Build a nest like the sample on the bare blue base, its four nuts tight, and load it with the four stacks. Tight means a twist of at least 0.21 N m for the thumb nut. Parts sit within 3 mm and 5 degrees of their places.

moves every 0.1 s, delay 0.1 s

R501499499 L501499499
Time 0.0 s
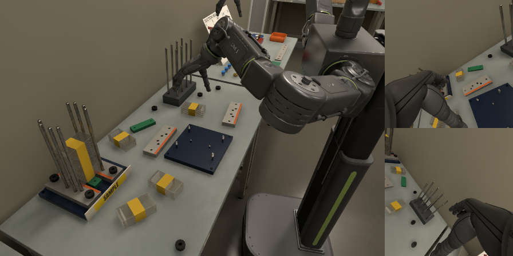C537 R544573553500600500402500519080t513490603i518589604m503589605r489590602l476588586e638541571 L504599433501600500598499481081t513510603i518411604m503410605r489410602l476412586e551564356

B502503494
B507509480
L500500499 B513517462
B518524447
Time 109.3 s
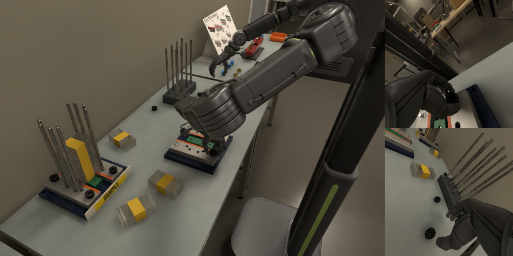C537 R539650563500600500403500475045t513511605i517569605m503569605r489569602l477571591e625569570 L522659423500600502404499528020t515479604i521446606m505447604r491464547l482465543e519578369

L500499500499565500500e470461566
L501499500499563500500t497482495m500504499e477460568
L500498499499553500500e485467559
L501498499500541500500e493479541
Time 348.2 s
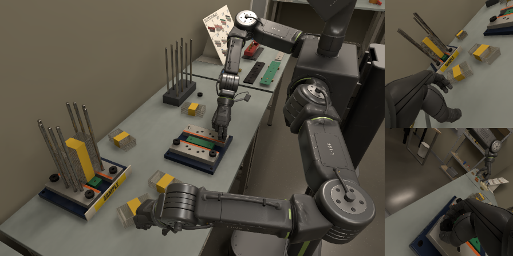C537 R534658448500600502465502406020t512523604i520556605m505555605r492536547l482535543e559580533 L481647343501600499581499441043t513489604i520433605m505433605r492466555l482468550e572603325

R501498501499549502500
R501498500500550502500
R501499500500549501500e488523481 Le499499500
R501499500500549501500e483505469
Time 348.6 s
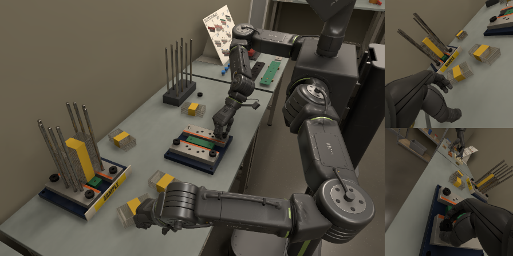C537 R534658448501600501416501446020t512523604i520556605m506555605r492536547l482535542e558595534 L481647343501600499581499441043t513489604i520433605m505433605r492466555l482468550e572603325

R501499500500549501500e480484458
R501499500501549500500e480469449 Le499501501
R501499500501548500500e483451437
R501499501501546500500t503517495i499491498m499492498e490446434
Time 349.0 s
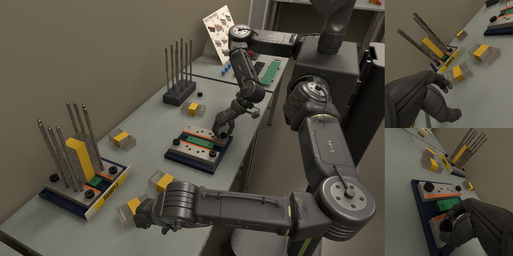C537 R534658448501600500400501494020t512522604i519555605m506555605r492536547l482535542e553591524 L481647343501600499581499441043t513489604i520433605m505433605r492466555l482468550e572602325

R501499501502539501500e496453441
R501499501502529501500e500469456
R501499501501516500500e501484475
hold
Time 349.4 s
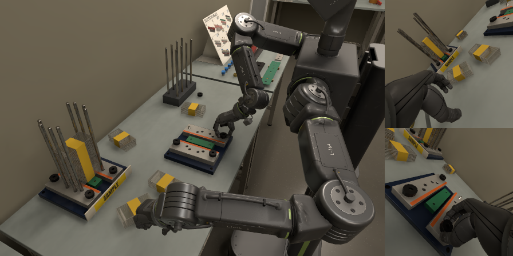C537 R534658448500600500407500536020t511522604i520555605m505555606r492536547l482535542e551575505 L481647343501600499581499441043t513489604i520433605m505433605r492466555l482468550e572604325

hold
Rt505518495m500492497
hold
Rt502511497i499495498m500495498
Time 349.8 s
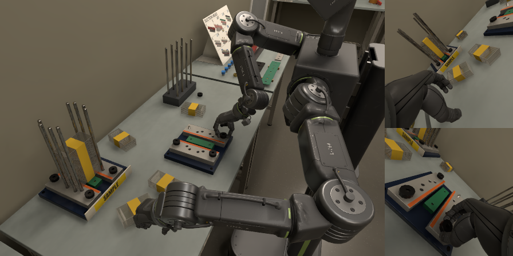C537 R534658448501600500408501539020t512522604i520555605m505554606r492536547l482535542e551573502 L481647343501600499581499441043t513489604i520433605m505433605r492466555l482468550e572604325

Rt500502500i500499500m500499500
Rt499499500i500501500m500501500
Rt500499500i500502500m500502500
Rt500499500i500502500m500502500
Rt500498500i500503500m500503500
Rt501493500i500507500m500509500r500499502l500499502
Ri500507500r500499503l500499503
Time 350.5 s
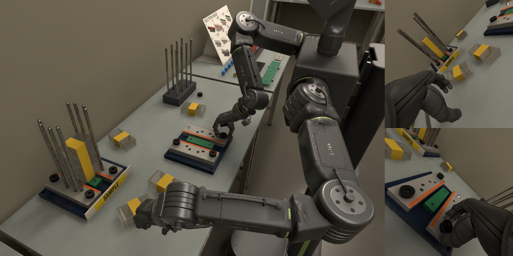C537 R534658448501600500408501539026t511519604i520558605m505557606r492536547l482535542e551573502 L481647343501600499581499441043t513489604i520433605m505433605r492466555l482468550e572604325

Rt501497500m500505499r500498506l501498505
Rr500500504l500499503
Rr500500502l500500503
Rr500500502l500500502
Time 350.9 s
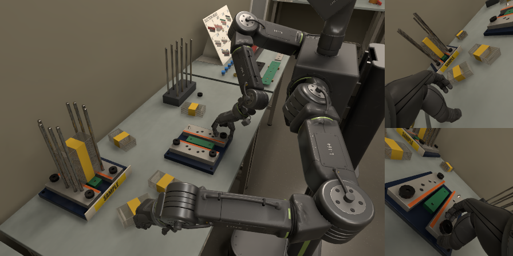C537 R534658448501600500408501539038t512514604i520564605m505564605r492534552l482533547e551573502 L481647343501600499581499441043t513489604i520433605m505433605r492466555l482468550e572604325

R502499501500497500500r500499503l501499503
R502499500500488500500e500507512
R502499500500475500500e500517529
R502500500500460500500e502532550
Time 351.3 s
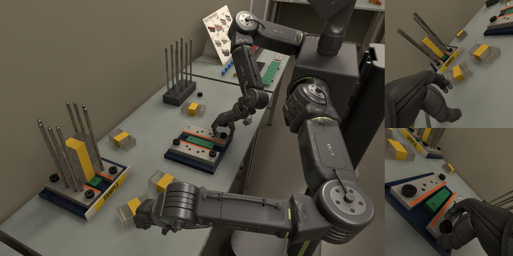C537 R534658448501600501405501531038t513514604i520565605m505564605r492534555l482532550e551574503 L481647343501600499581499441043t513489604i520433605m505433605r492466555l482468550e572604325

R501500501500449500500e508529558
R501500502500443501500e513513554 Le499498500
R501500502499441501500e517495543
R501499501499441500500e517488535
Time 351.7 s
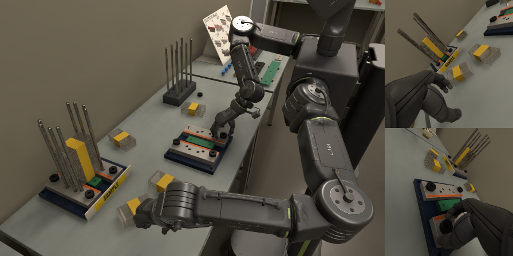C537 R534658448501600502404501473038t513514604i520565605m505564605r492534555l482532550e553582520 L481647344501600499581499441043t513489604i520433605m505433605r492466555l482468550e572604325

R501500500499441500500e515490528
R501500501499440499500e511487516
R502499501498444499500e505470494
R499497500498454500500e501475488
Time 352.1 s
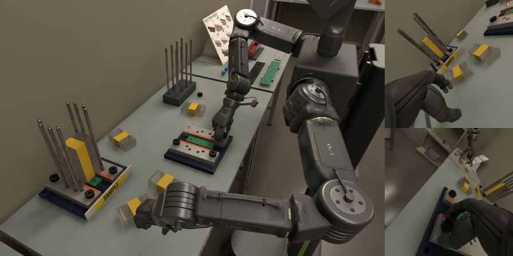C537 R535659448501600503445503417038t513514604i520565605m505564605r492534555l482532550e558578530 L481647343501600499581499441043t513489604i520433605m505433605r492466555l482468550e572604325

R496496499497464502500e499505502
R497498499498469501500e500541519
R500499500499467500500e501563525
R502499502499457500500e498565512
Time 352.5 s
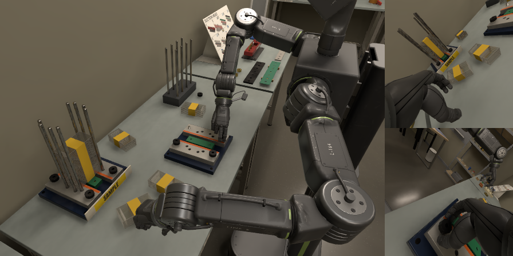C537 R533659447499600501486501401038t513514604i520565605m505565605r492534555l482532550e559577531 L481647343501600499581499441043t513489604i520433605m505433605r492466555l482468550e572604325

R502499501499448500500e493554493
R502499500499443500500e488540477
R502500499499441500500e484524465
R502500500500440500500e482510457
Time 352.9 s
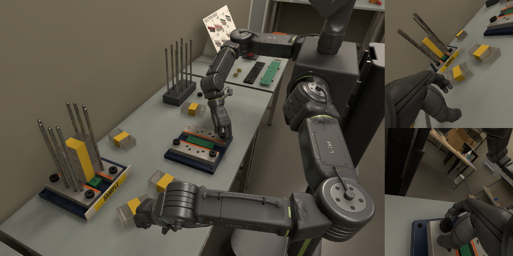C537 R534658448499600500544501410038t513514604i520565605m505565605r492534555l482532550e557596532 L481647343501600499581499441043t513489604i520433605m505433605r492466555l482468550e572603325

R502499500500444500500e483504455
R501499500500453500500e485492457
R501499500501466501500e488481464
R501499500501481501500e493481477
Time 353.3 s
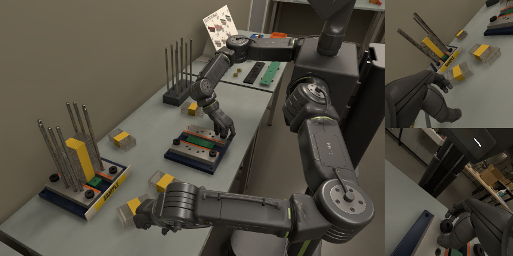C537 R534658448500600498589499454038t513514604i520565605m505565605r492534555l482532550e552599518 L481647343501600499581499441043t513489604i520433605m505433605r492466555l482468550e572604325

R501499501501492501500
hold
hold
hold
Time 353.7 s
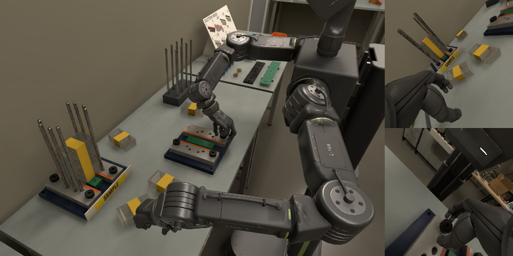C537 R534658448500600499593500464038t513514604i520565605m505565605r492534555l482532550e550594513 L481647343501600499581499441043t513489604i520433605m505433605r492466555l482468550e572604325

hold
Rt500505500i500496500m500496500
Ri500495500
Rt500505500i500495500m500495500
Rt500504500i500495500m500495500
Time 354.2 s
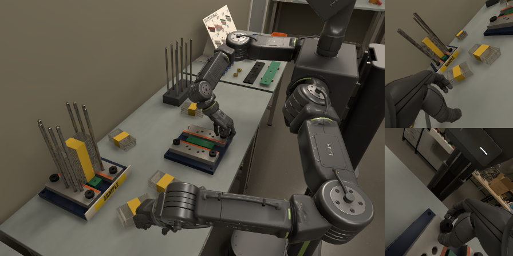C537 R534658448500600499593500464030t513518605i520561605m505561605r492534555l482532550e550594513 L481647343501600499581499441043t513489604i520433605m505433605r492466555l482468550e572604325

Rt500504500i500495500m500496500
Rt500504500i500495500m500496500
Rt500504500i500500499m501500500
Rt500502499i500498499m500499499
Rt501509498i499494499m500496499r500500499l500501499
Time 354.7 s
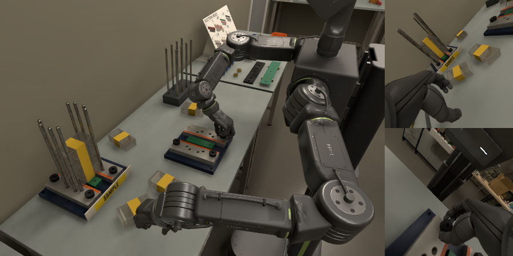C537 R534658448500600499593500464023t513522605i520558605m505558605r492534555l482532550e550594513 L481647343501600499581499441043t513489604i520433605m505433605r492466555l482468550e572604325

Rt501515495i499490498m500492497r500500497l500500498
Rt501517495i498490498m500491497
Ri498490497m500491497l501500498
Rr500500498l501500498
Rt502517495i499490497r500500498
Rr500500498l500500498
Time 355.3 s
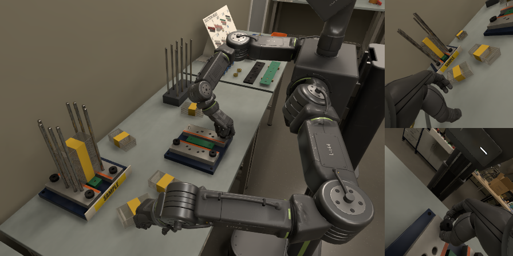C537 R534658448500600499593500464020t513523604i520556605m505556605r492534551l483533547e550594513 L481647343501600499581499441043t513489604i520433605m505433605r492466555l482468550e572604325

hold
Rt502515496i499491498m500493498r499500498l500500498
Rt501511497i499493498m500494498r499500498
Rr500501498l500501498
hold
Rt501512497r500501499
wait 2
R501499501500508500500e502507507
R501499501500517500500e505514517
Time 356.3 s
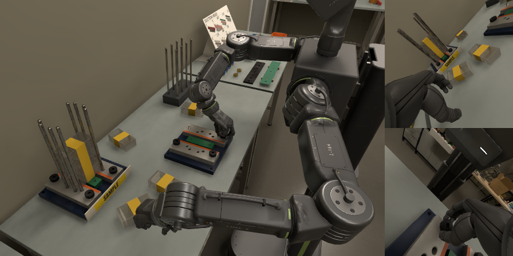C537 R534658448500600499593500464021t513523604i521556605m505556605r492535548l482534544e550594513 L481647343501600499581499441043t513489604i520433605m505433605r492466555l482468550e572604325

R501499501500530500500
R501499501500539500500
R501499501500546500500t503513496r500501499l500501499
R501499501500548500500t503515496i498492498m499492497
